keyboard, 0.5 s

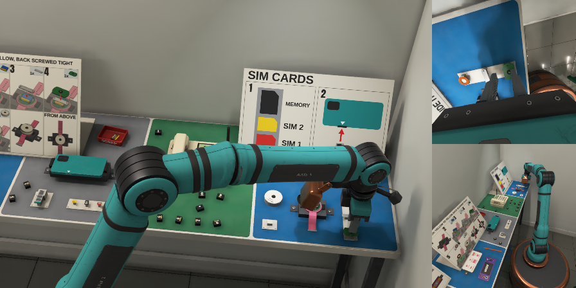R 390 1274 1039, 0 100 0, -10 0 -100, 28. Camera 1312, 1 69 72, 100 -2 0

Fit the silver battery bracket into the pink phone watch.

> d3 f6 w33 x6
